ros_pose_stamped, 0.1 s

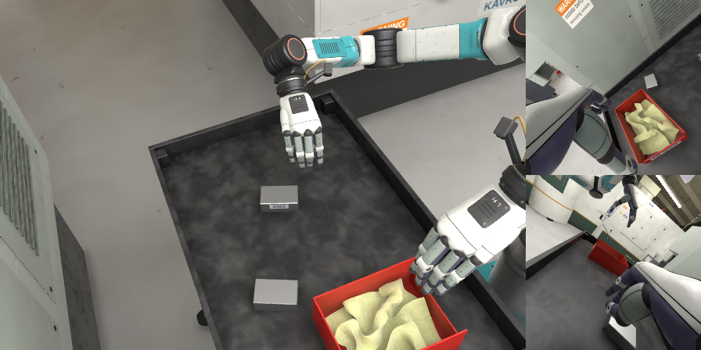R 544 -220 937, 2 32 -95, 21 93 32, 3, tips 14 42 120, 24 62 123, 3 59 124, -13 62 121, -30 61 108. L 511 164 1082, 0 0 -100, -100 0 0, 93, tips 15 10 122, 21 -103 119, 4 -105 123, -13 -106 119, -28 -102 98. Camera 853 438 1698, -19 -64 -74, -93 36 -8
right_pose: {position: {x: 0.5440, y: -0.2197, z: 0.9372}, orientation: {x: -0.103, y: -0.981, z: -0.162, w: 0.008}}
right_gripper: {position: 0.0033}
right_thumb: {thumb_x: 0.0141, thumb_y: 0.0420, thumb_z: 0.1201}
right_index: {index_x: 0.0240, index_y: 0.0618, index_z: 0.1227}
right_middle: {middle_x: 0.0027, middle_y: 0.0588, middle_z: 0.1241}
right_ring: {ring_x: -0.0133, ring_y: 0.0622, ring_z: 0.1213}
right_little: {little_x: -0.0295, little_y: 0.0610, little_z: 0.1078}
left_pose: {position: {x: 0.5115, y: 0.1638, z: 1.0819}, orientation: {x: 0.707, y: -0.707, z: 0.000, w: 0.000}}
left_gripper: {position: 0.0931}
left_thumb: {thumb_x: 0.0150, thumb_y: 0.0097, thumb_z: 0.1220}
left_index: {index_x: 0.0212, index_y: -0.1034, index_z: 0.1190}
left_middle: {middle_x: 0.0040, middle_y: -0.1049, middle_z: 0.1229}
left_ring: {ring_x: -0.0125, ring_y: -0.1056, ring_z: 0.1194}
left_little: {little_x: -0.0283, little_y: -0.1015, little_z: 0.0984}

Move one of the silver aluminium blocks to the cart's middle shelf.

right_pose: {position: {x: 0.5623, y: -0.2170, z: 0.9354}, orientation: {x: -0.125, y: -0.982, z: -0.140, w: 0.005}}
right_gripper: {position: 0.0681}
right_thumb: {thumb_x: 0.0131, thumb_y: 0.0020, thumb_z: 0.1221}
right_index: {index_x: 0.0247, index_y: 0.0881, index_z: 0.1233}
right_middle: {middle_x: 0.0027, middle_y: 0.0898, middle_z: 0.1241}
right_ring: {ring_x: -0.0126, ring_y: 0.0860, ring_z: 0.1209}
right_little: {little_x: -0.0285, little_y: 0.0860, little_z: 0.1058}
left_pose: {position: {x: 0.5118, y: 0.1639, z: 1.0821}, orientation: {x: 0.707, y: -0.708, z: 0.000, w: 0.000}}
